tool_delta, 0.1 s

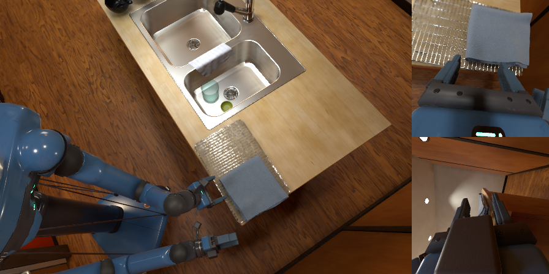R 24 1086 -48, 97 -2 23, 10 95 -31, 50. L -40 1035 141, 61 72 33, 48 -1 -87, 80. Camera 2061, -8 94 33, 100 8 0

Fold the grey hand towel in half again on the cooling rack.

R500500500500500500500 L466480506501498501500
